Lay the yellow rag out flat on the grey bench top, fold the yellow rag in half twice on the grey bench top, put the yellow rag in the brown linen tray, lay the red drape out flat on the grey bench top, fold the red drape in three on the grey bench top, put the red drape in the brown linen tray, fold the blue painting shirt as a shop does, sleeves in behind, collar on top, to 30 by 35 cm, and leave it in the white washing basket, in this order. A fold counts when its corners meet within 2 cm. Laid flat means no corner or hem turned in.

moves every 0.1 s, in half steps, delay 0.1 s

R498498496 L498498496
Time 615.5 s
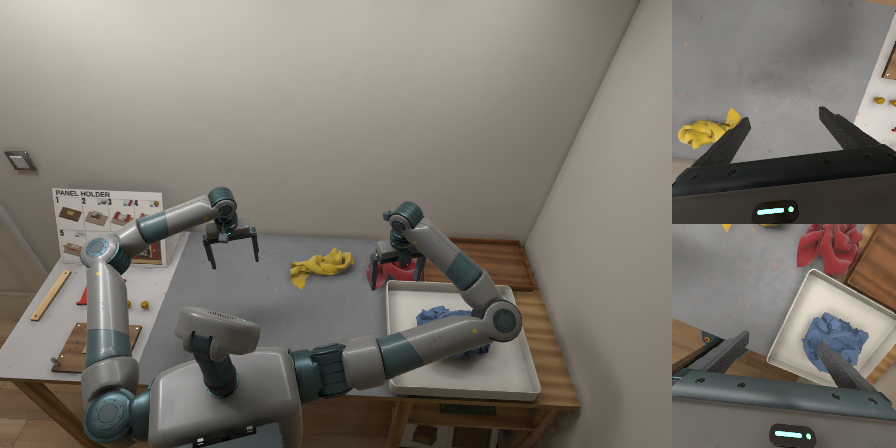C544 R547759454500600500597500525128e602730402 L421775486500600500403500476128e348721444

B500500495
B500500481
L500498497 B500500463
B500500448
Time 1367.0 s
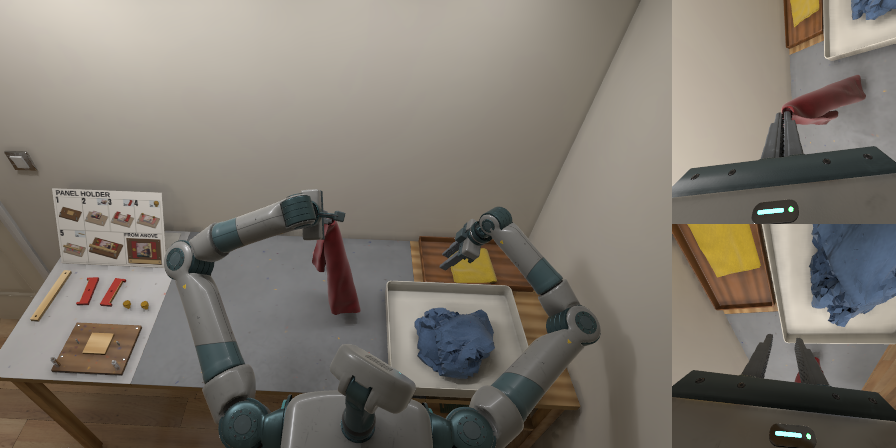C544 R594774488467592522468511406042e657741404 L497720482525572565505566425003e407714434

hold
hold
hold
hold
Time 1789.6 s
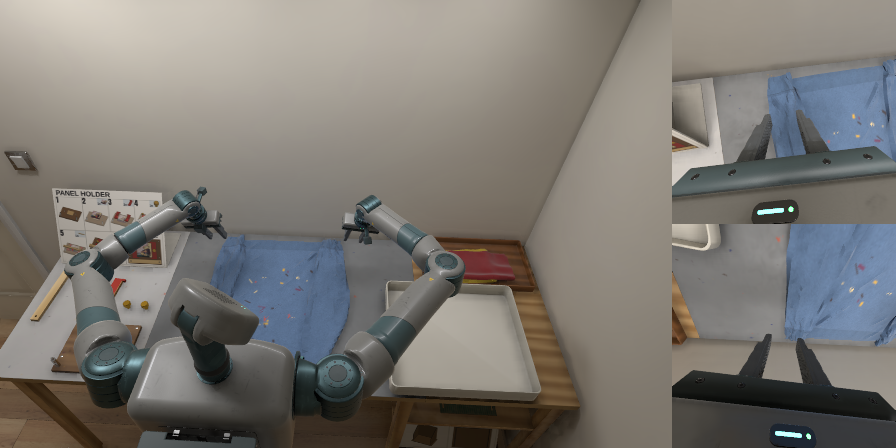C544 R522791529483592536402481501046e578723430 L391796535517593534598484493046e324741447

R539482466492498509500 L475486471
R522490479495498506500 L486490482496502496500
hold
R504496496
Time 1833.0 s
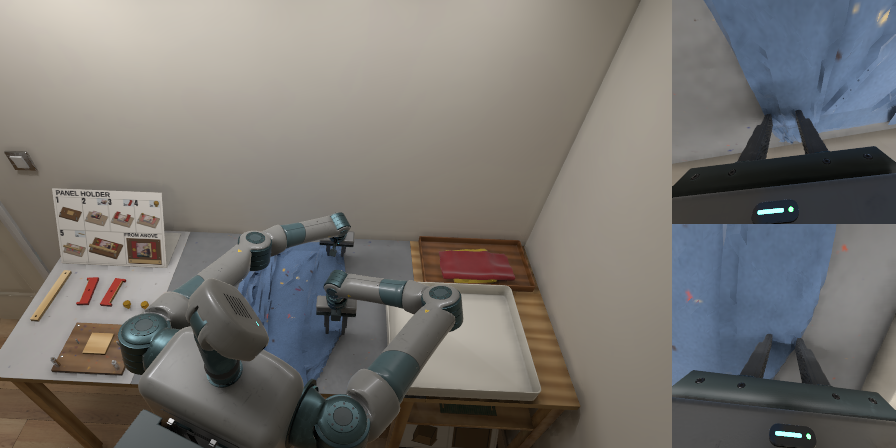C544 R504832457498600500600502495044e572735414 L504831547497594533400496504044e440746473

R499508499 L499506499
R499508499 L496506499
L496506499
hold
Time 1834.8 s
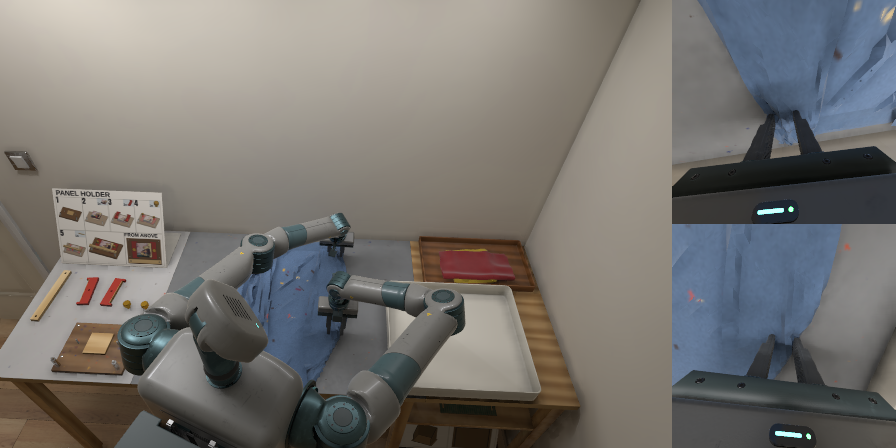C544 R504833457495600501600505495034e573736412 L504832547498594533400496504031e442747472

R489506498 L486506498
hold
hold
hold
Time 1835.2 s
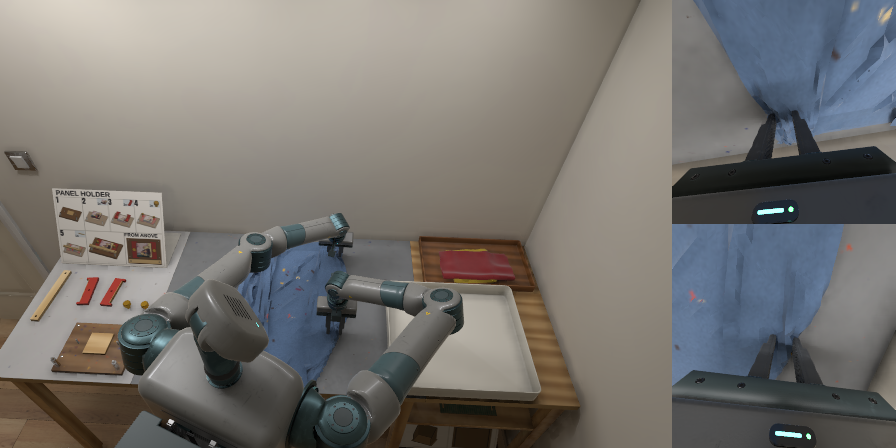C544 R503833457495600501600505495031e572736413 L503832547498594533400496504031e440747473

L493506496500500500505
R497506497500500500504
L494506497499500501497
R497506497499500501497
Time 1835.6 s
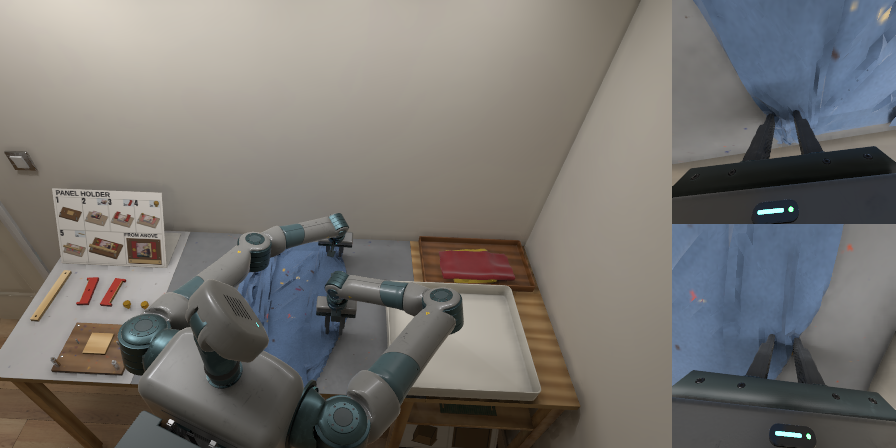C544 R502833457495600501600505495034e572736413 L503832547498594533400496504035e440747473

hold
L496506496500500500500
hold
hold
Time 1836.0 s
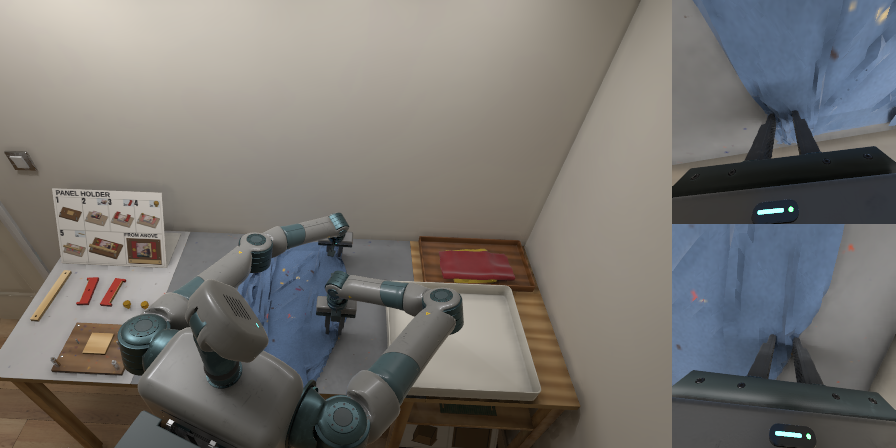C544 R502833457495600500600505495032e572736413 L503832547497594533400496504031e440747473

hold
R499506499500500500490 L496506496500500500490
R497506497500500500490 L493506496
R494506497 L491506498
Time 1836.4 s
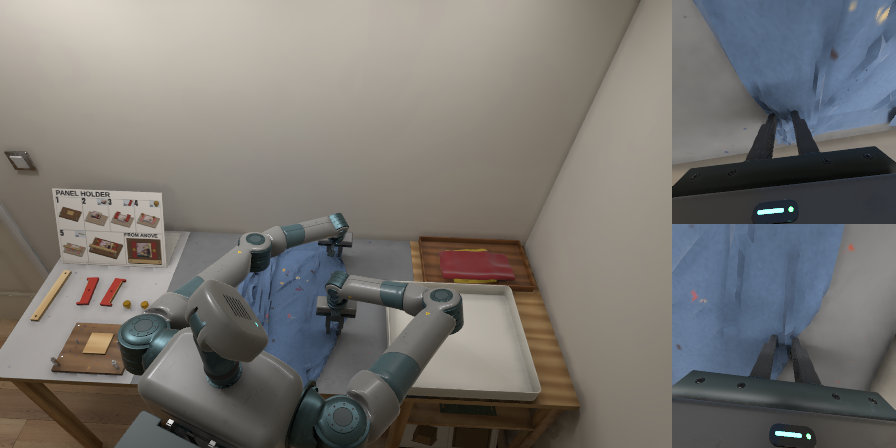C544 R502833457495600501600505495022e572736413 L503832547497594533400496504021e440747473

R491506498499502499497 L489506498500500500497
R489506498 L487506496
L489506498
R494506497500500500500
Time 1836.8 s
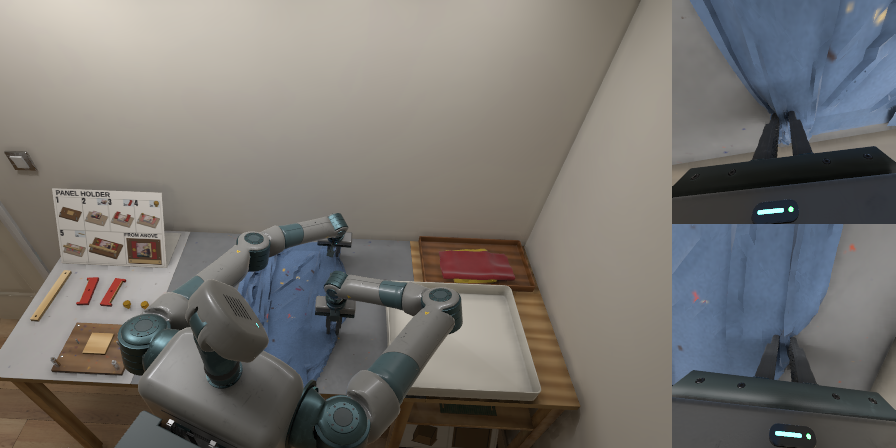C544 R501833457495600500600505495019e571736414 L502832547498594533400496505018e438747474

L491506498
R497506497
L494506497500500500505
hold
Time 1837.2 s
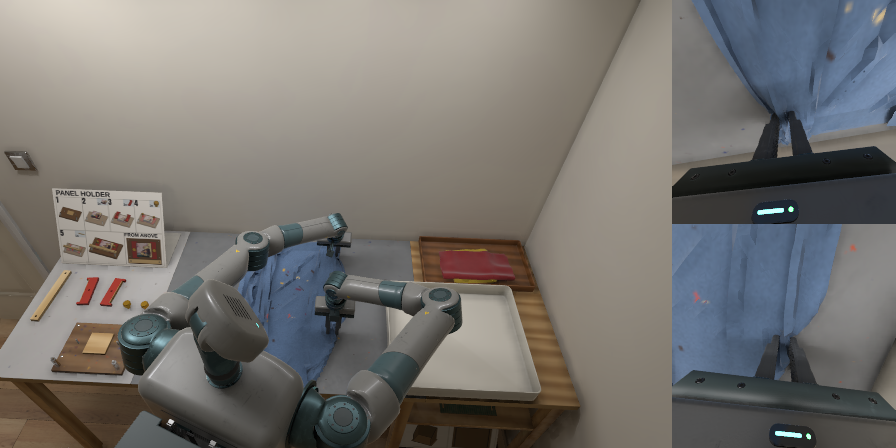C544 R501833457495600501600505495019e571736414 L502832547498594533400496504023e438747474

L494506497500500500497
hold
hold
R497506497500500500490 L494506497500500500490
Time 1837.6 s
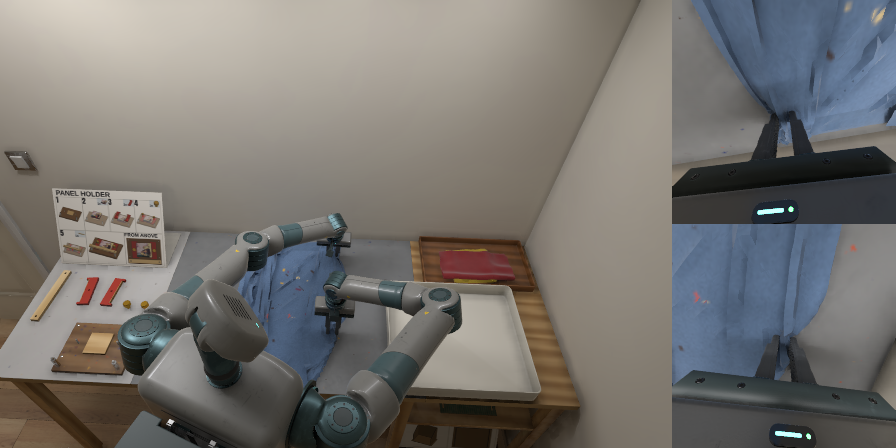C544 R501833457495600501600505495019e571736414 L501832547498594533400496505020e438747474

R494506497
L494506497499500499497
R491506498 L491506498
R489506498 L489506498
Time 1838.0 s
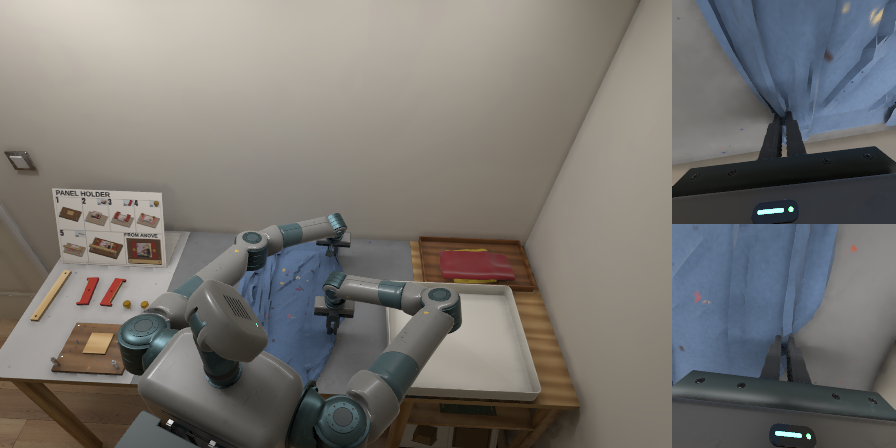C544 R501833457495600501600505495010e571736414 L501832547498594533400496505008e437747474

L489506498
R491506498 L489506498
hold
L491506498500500500505
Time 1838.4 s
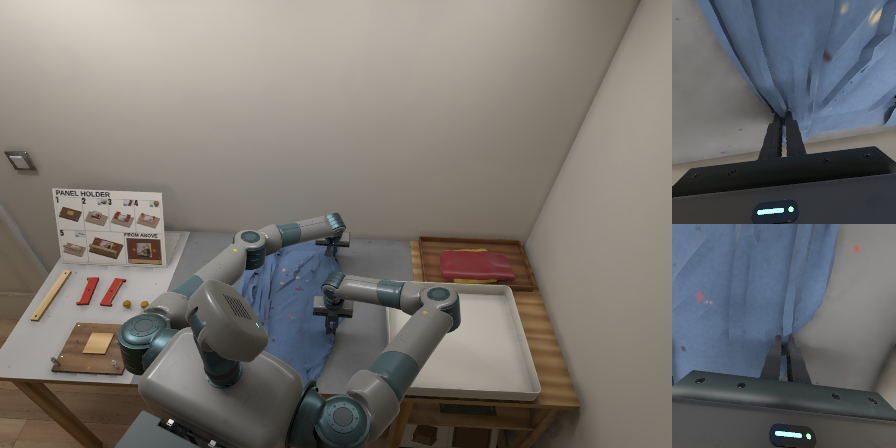C544 R500833457495600501600505495010e571736415 L500832547498594533400496505008e436747475

hold
L494506497499500501497
hold
L494506497500500500497
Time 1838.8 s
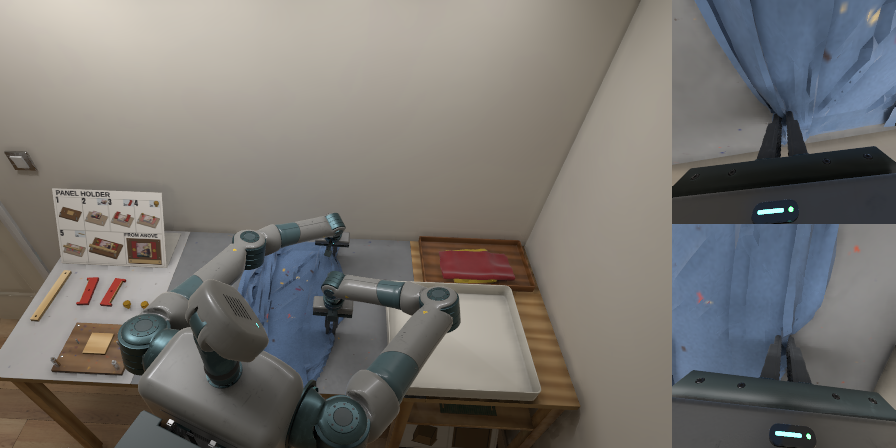C544 R500833457495600501600505495010e570737415 L500832547498595532400496505010e436747475

hold
L496506499500498500503
hold
L497506497500500500497
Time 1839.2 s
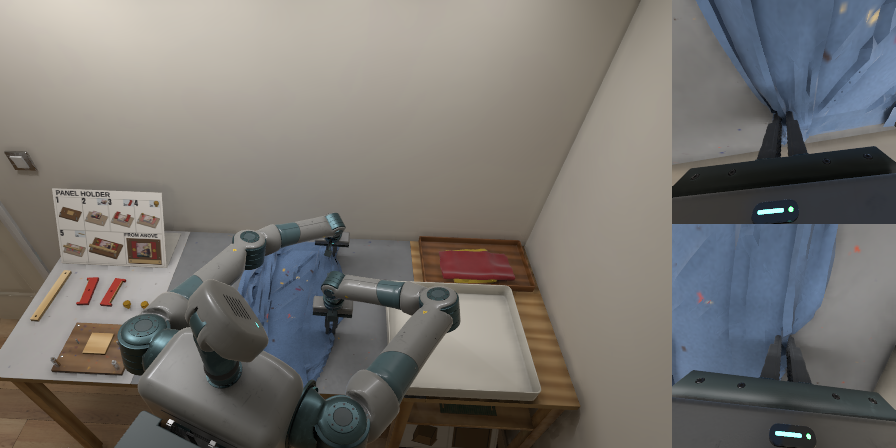C544 R500833457495600501600505495010e570737415 L500832548498595533400496504010e436747475

hold
L497506497500500500503
hold
hold
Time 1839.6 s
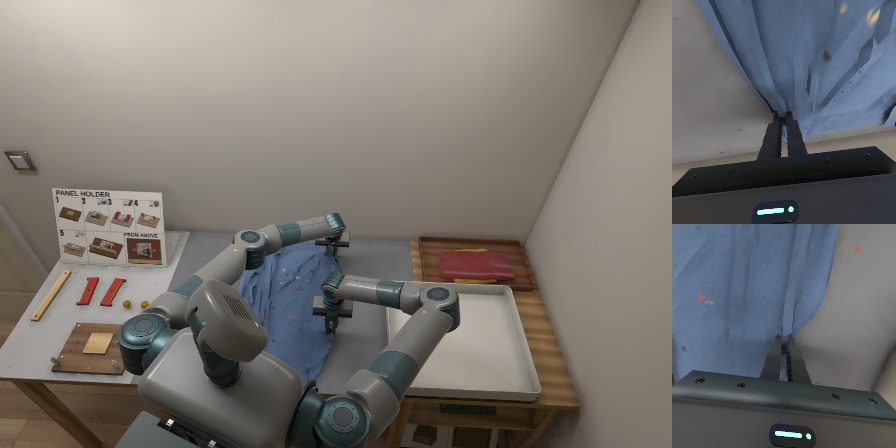C544 R500833457495600501600505495010e570737415 L500832548497594533400496504009e436747475

hold
R497506497497500500495 L496506496500500500495
R497506497497500500495 L496506496500500500495
hold
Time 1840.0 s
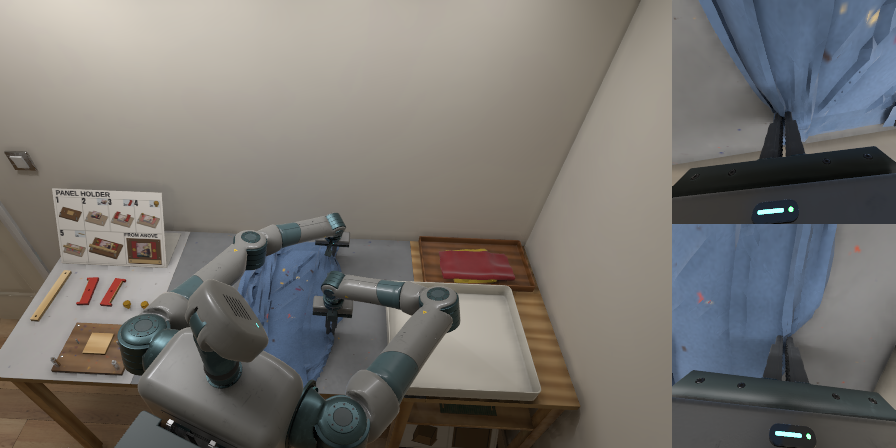C544 R500833457495600501600505495006e570737415 L500832547497594533400496504006e436747475

hold
R497506497500500500500
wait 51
R500502497 L497504497
R500498497 L500500497501500499500
R504492496499500499490 L504494498
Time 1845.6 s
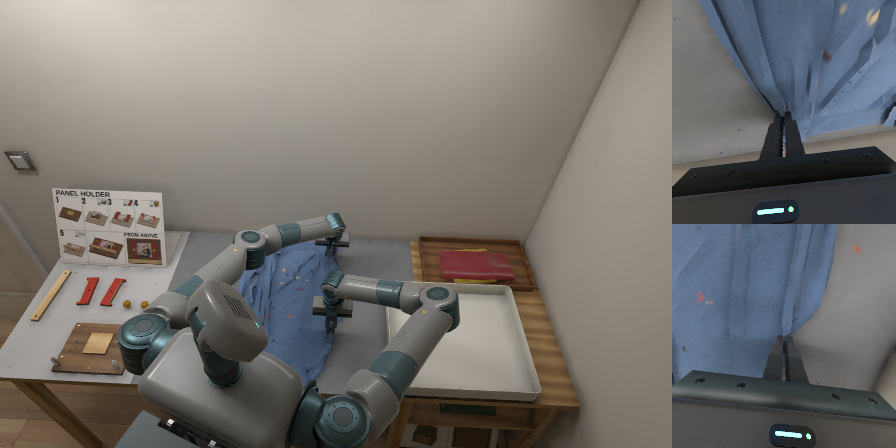C544 R500833457495600501600505495006e570736415 L500832547497594533400496504006e436747475

R510486492 L508490500503502497500
R514482491500500497500 L514486499
R518482492498500496500 L517484499503502494500
R520486493500500494500 L521484498
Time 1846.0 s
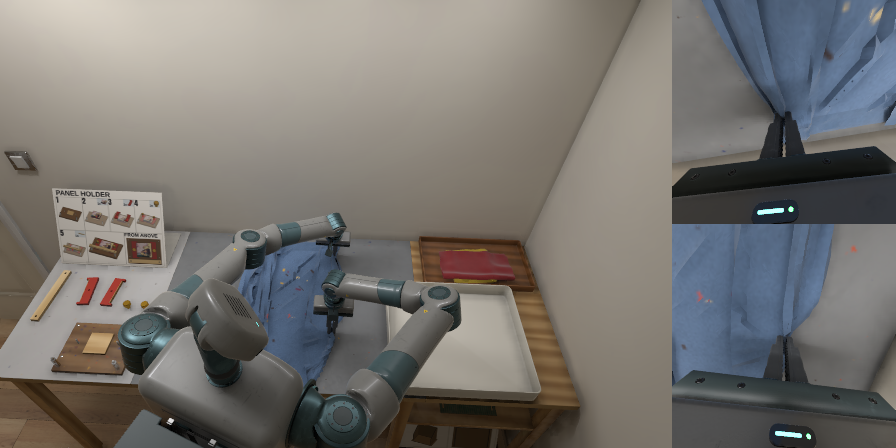C544 R501831457496600500600504495005e572735414 L501831548498594534400497505005e436746475

R521490495500500494500 L523488499501500493500
R518494495 L520492499
R514496496500500497500 L515494498
hold
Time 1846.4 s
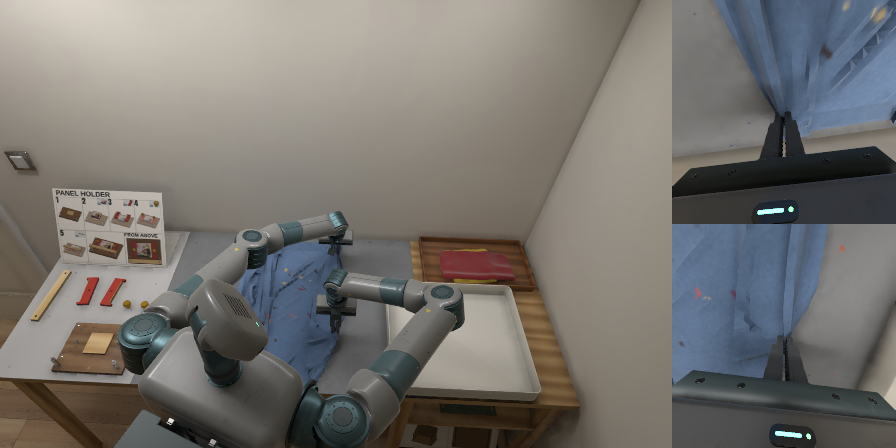C544 R504830456499600500600501495005e573733413 L505830548501594534400500505005e439746474

hold
hold
R500498497
hold
hold
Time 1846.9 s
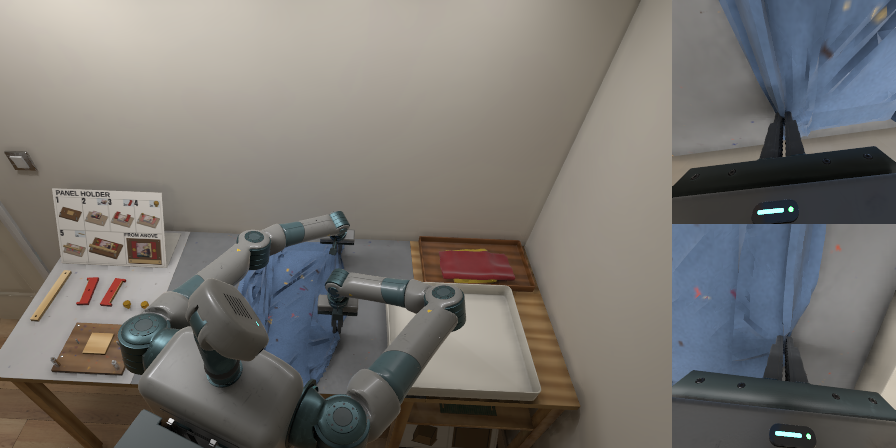C544 R505829456499600500600501495005e573733413 L506830548502594534400500505005e439745474

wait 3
R500498497
hold
hold
R500498497 L501496496
R503498497 L504496496
R504498498499500499500 L510494492
R506496497 L514494491
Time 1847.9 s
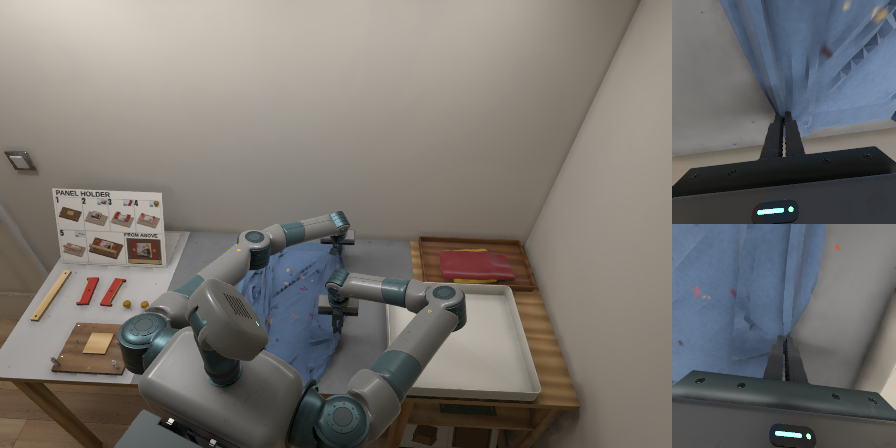C544 R506829456499600500600501495005e573733413 L506830548502594534400500505005e440745473

R507494498500500497500 L516492488
R507494498 L516492488
R506496500 L512492490
R506498500 L508494491
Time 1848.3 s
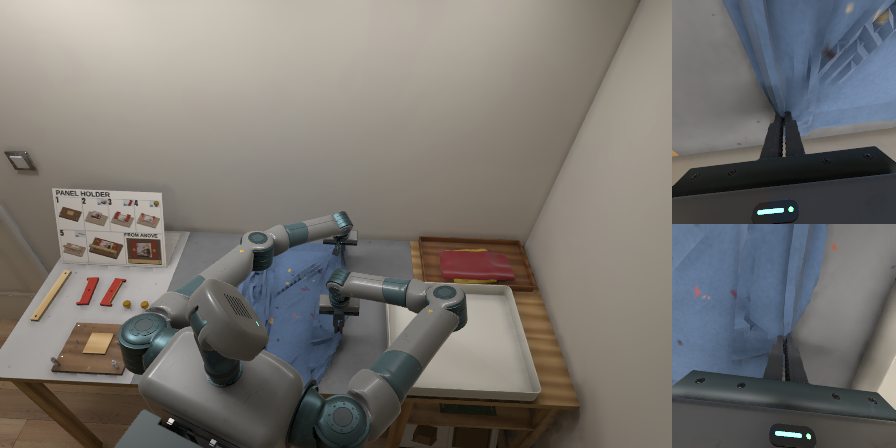C544 R507829456500600500600500495005e574732413 L510829547501594534400500505005e443745472

R503498500 L504496493
L503496494
hold
hold
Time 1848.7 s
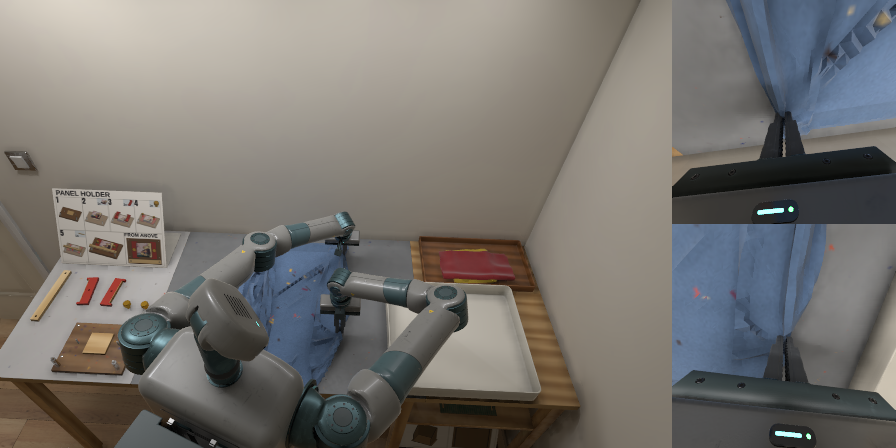C544 R508829456500600500600500495005e574732412 L511829546501594534400500505005e444745471

hold
hold
R499496499 L496496496
R497492497500500497500 L494492497500502497500
R494484497 L491486498500502494500
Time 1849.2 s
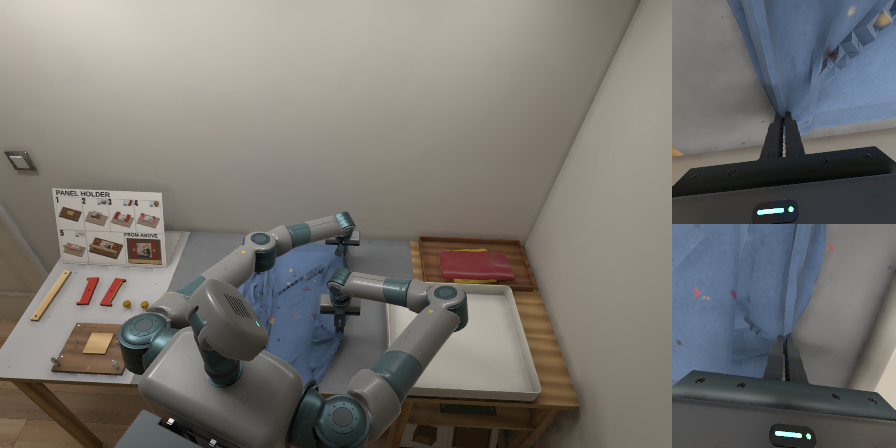C544 R508829456500600500600500495005e574732412 L511828546502594534400500505005e444745471

R490474496500500492500 L490478499501502490500
R484464497498500490500 L489472498501502487500
R480460498499500489500 L483468501499502486500
R477460498499500489500 L479466502499504486500
